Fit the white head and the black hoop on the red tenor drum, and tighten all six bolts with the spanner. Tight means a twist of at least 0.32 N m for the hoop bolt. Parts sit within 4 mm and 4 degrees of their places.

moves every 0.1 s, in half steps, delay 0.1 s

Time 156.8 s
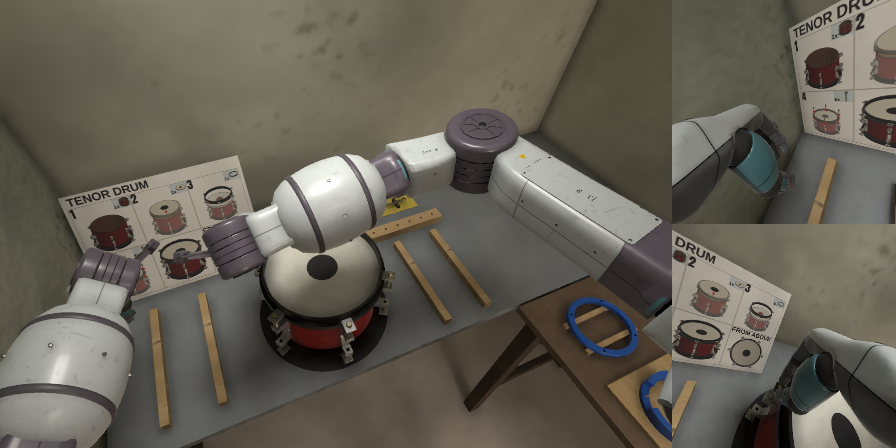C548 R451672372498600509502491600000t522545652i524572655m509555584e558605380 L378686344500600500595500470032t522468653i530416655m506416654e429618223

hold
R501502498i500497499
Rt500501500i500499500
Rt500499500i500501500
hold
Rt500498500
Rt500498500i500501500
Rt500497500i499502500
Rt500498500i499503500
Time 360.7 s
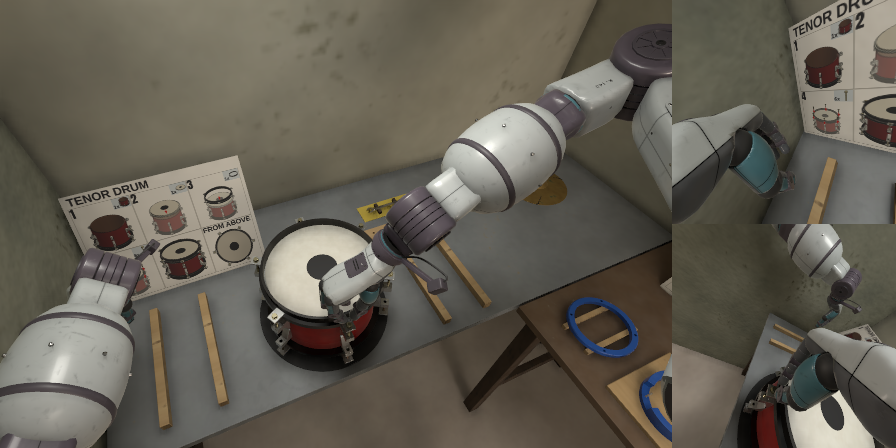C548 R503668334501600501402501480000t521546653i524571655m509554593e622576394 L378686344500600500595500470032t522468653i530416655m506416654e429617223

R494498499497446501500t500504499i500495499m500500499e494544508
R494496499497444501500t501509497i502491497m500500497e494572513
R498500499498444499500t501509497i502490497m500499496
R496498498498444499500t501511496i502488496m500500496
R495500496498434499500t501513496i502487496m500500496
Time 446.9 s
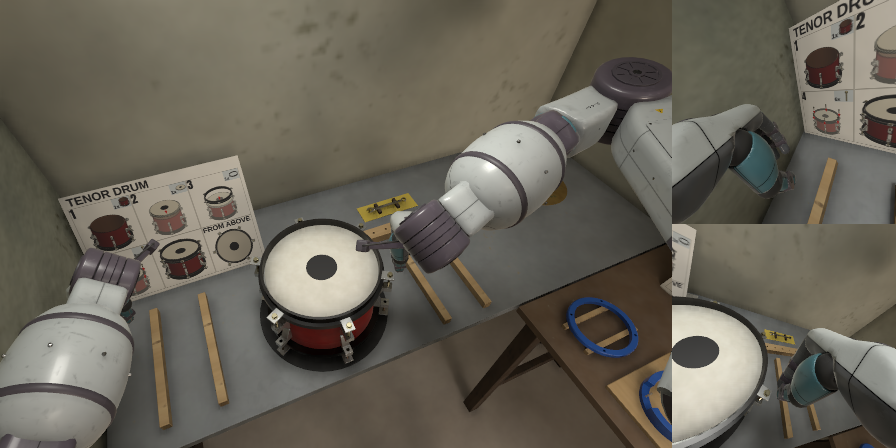C548 R529663364500600500507500600000t519549654i525564655m509554592e621591396 L378686344500600500595500470032t522468653i530416655m506416654e429617223

R491454515500438500500e586474491
R492458518499432502500e598502488
R490454522499430502500e602510485
R490458522499430502500e594516482
R485452522498430504500e589510480
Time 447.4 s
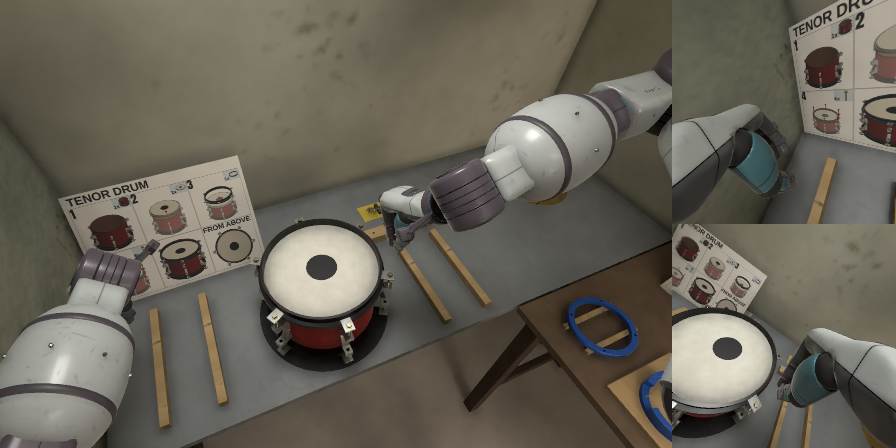C548 R527651368501600500452500588000t519549654i525564655m509554592e641585394 L378687344500600500595500470032t522468653i530416655m506416654e429618223

R486452520498430504500e583506479
R490458522497430501500e568506481
R489464524499430502500e554506483
R488476521496430503500e536510488
R487482523496430503500
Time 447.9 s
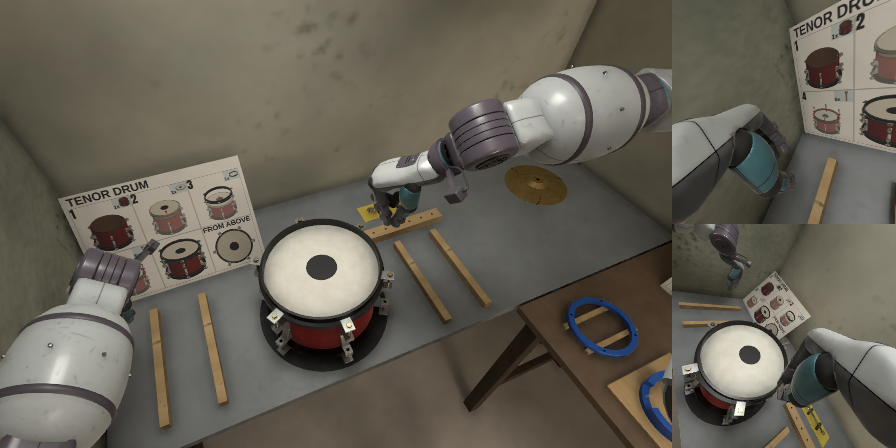C548 R523640373501600501410501543000t519549654i525564655m509554592e658586389 L378686344500600500595500470032t522468653i530416655m506416654e429617223

R487490523497430503500
R487494523497430501500
R487498523497430501500
R485502522497430501500e465504513
R485502522497430501500
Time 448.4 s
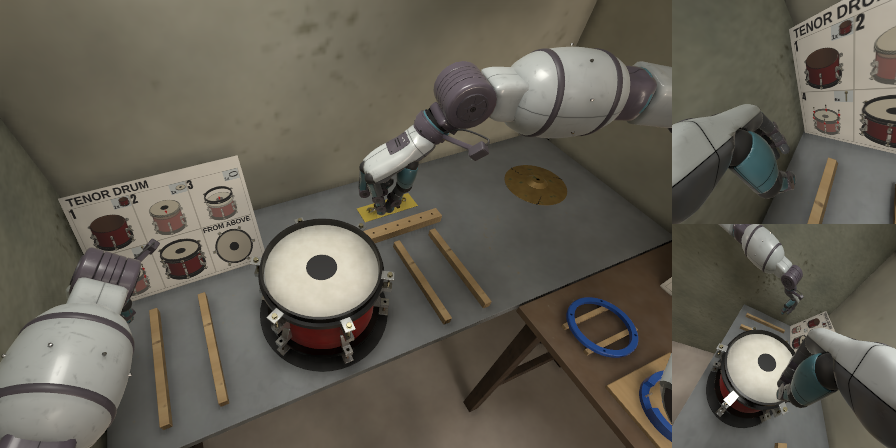C548 R521638378501600501401501487000t519549654i525564655m509554592e659589390 L378686344500600500595500470032t522468653i530416655m506416654e429617223

R486502520498430499500
R486504520498430499500
R486508520498430499500e430510518
R486514520498430499500e422506517
R487522518499430497500
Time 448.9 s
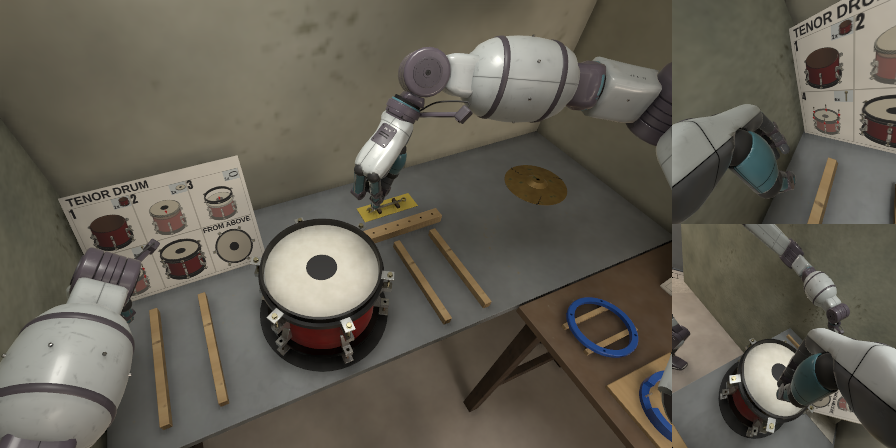C548 R517639384499600500432499427000t519549654i525564655m509554592e645591394 L378686344500600500595500470032t522468653i530416655m506416654e429617223

R487532518499430497500
R486540520501430498500
R486546520502430496500e406514507
R487548518502430496500e406506503
R487546518502430496500e408500499
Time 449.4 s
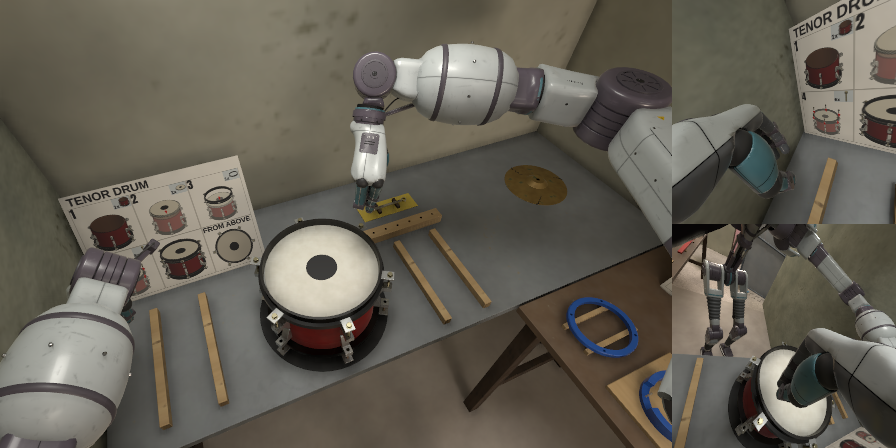C548 R514648389499600500489500401000t519549654i525564655m509554592e623595397 L378686344500600500595500470032t522468653i530416655m506416654e429617223

R487544518502430496500e409500495
R490548517502430496500e415510493
R487544518502434496500e425514491
R488542516502440496500e436510490
R492542512503456497500e451500492
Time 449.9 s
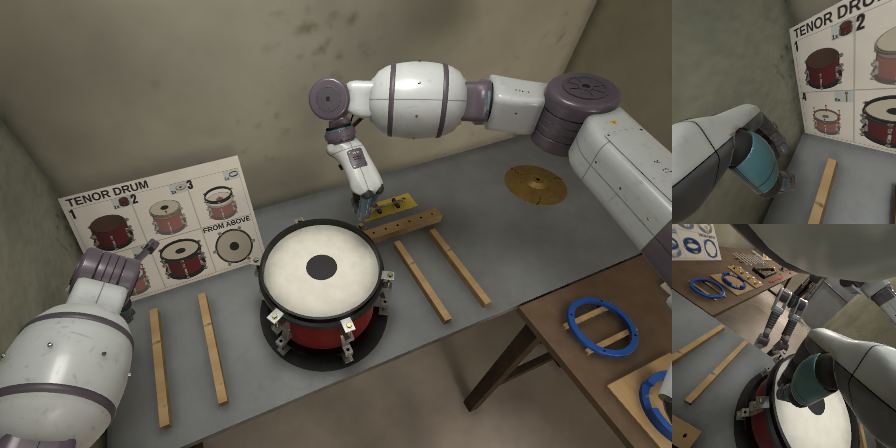C548 R511658394499600499543500410000t519549654i525564655m509554592e602597395 L378686344500600500595500470032t522468653i530416655m506416654e429617223

R495536506503474499500e469488495
R499524502503488499500e484488497
hold
hold
hold
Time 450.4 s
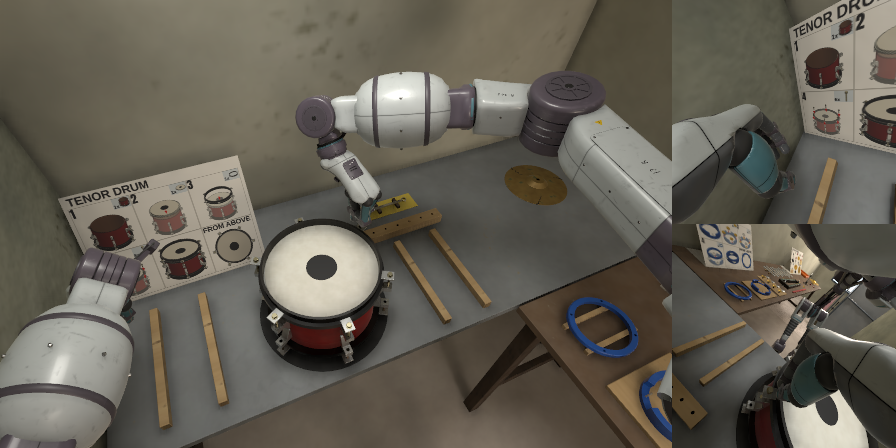C548 R510666396500600500562500422000t519549654i525564655m509554592e595596394 L378686344500600500595500470032t522468653i530416655m506416654e429617223

hold
hold
hold
R498500499
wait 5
R510514507
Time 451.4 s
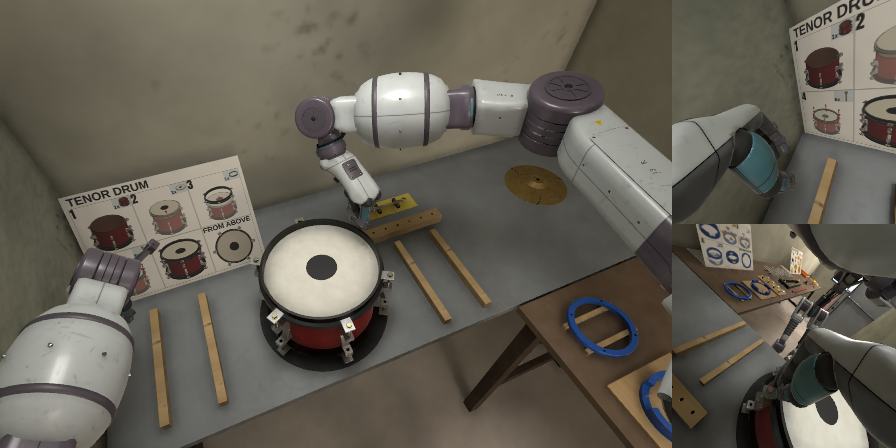C548 R509666396500600500562500422000t519549654i525564655m509554592e595596394 L378686344500600500595500470032t522468653i530416655m506416654e429617223

R516528512
R515534511500506500500
R506528505500518500500
R500518500500556500500e535510505
R499518502500596500500e568510510
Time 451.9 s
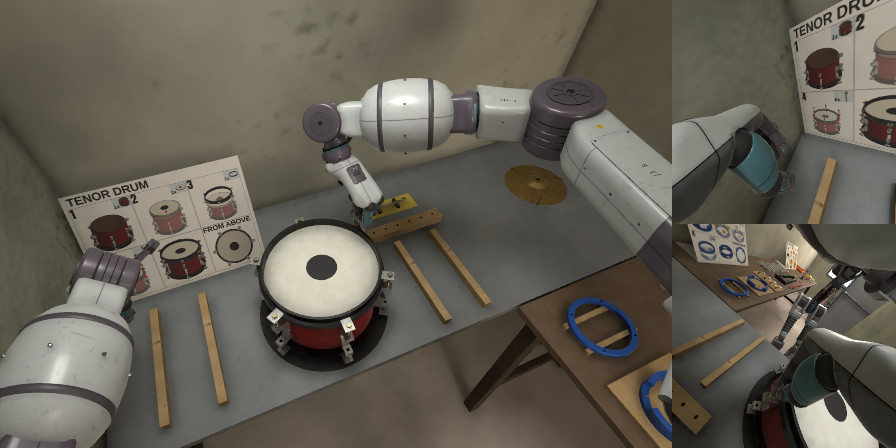C548 R511670397500600501554501416000t519548654i525564655m509554592e597599395 L378686344500600500595500470032t522468653i530416655m506416654e429617223

R500518504499616502500e596512512
R500516504497620501500e613510508
R500516504497622503500e626508504
R500516504498620504500e627500497
R503516503498610504500e619492491
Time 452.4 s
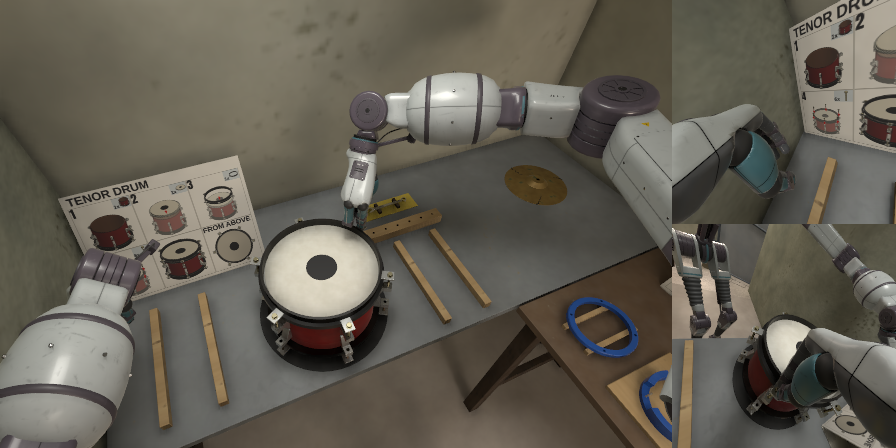C548 R511670397502600501465502406000t519548654i525563655m509554592e620599397 L378686344500600500595500470032t522468653i530416655m506416654e429617223

R503516503498598504500e598488488
R504516502498586504500e578484488
R502516501498574504500e561480488
R502516501500564504500e544480490
R503516499501560503500e533478491
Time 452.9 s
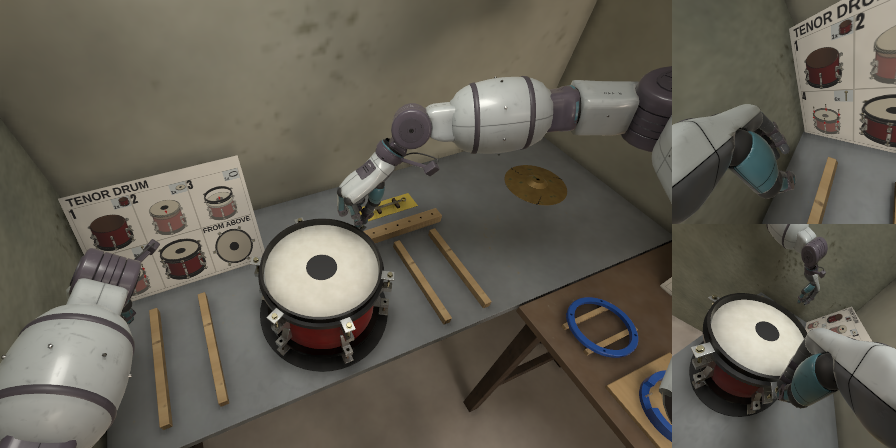C548 R511670398501600500407501464000t518548654i525563655m509554593e642594394 L378686344500600500595500470032t522468653i530416655m506416654e429618223

R503516499499560502500e523480493
R503516499500560500500e518488495
R503516499500558500500e510510498
R501516498500556500500e513532500
R503516499500560500500e505552503
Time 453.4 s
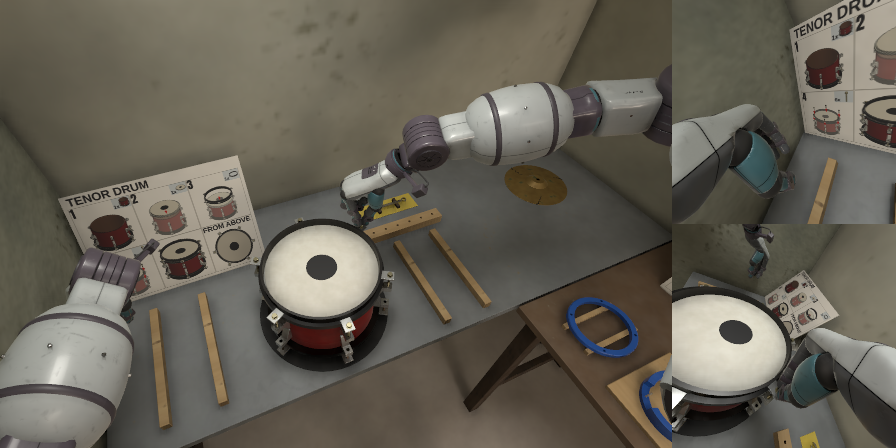C548 R511670398500600499402500522000t518548654i525563655m509554593e648590393 L378686344500600500595500470032t522468653i530416655m506416654e429617223

R501516498500570500500e496562505
R501516498500578500500e477552507
R500516500503586499500e453528511
R501516498501594498500e425512514
R499516497501602498500e407510516
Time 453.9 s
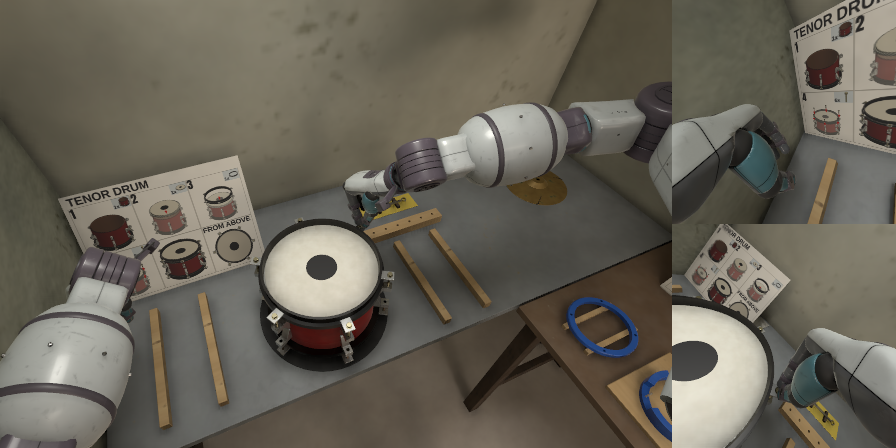C548 R511671399499600499438500578000t518548654i525564655m509554593e644600394 L378686344500600500595500470032t522468653i530416655m506416654e429617223

R498516499502610496500e383510514
R499514497502612496500e374514510
R497502497502576496500e410506504
R496490498503526495500
R499486502502464496500
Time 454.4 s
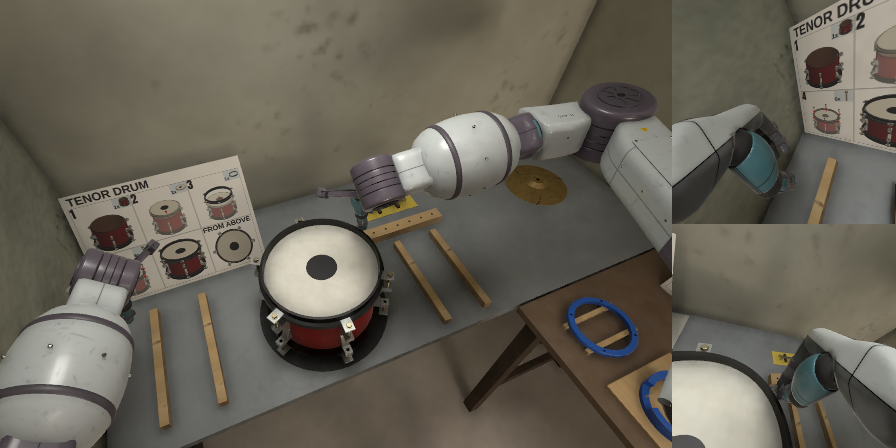C548 R512670399498600499513501599000t518549654i525564655m509554593e621602397 L378687344500600500595500470032t522468653i530416655m506416654e429618223

R502486501501412498500e587486494
R506490501500392500500t502501500i499503501e613488489
R505492503499392502500t502496499i499509501e609494484
R501498503499402502500t502493499i498512501e593500484
R498500504498412504500t502493499i499508499
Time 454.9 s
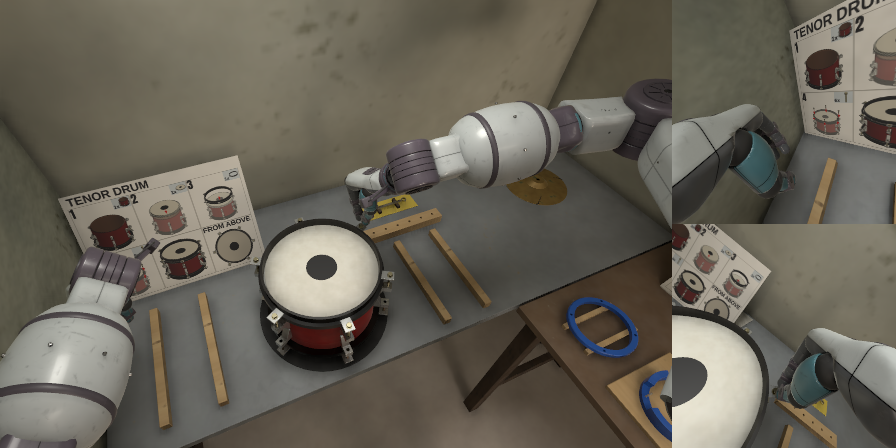C548 R512667399501600500448501585000t520548654i525566655m509554592e639599395 L378685344500600500595500470032t522468653i530416655m506416654e429617223

R497498503498420504500i499507499e554488488
R498498504498424504500i500503499
R498496504498430504500
R498498504496434503500
R496500503496434503500e497500501
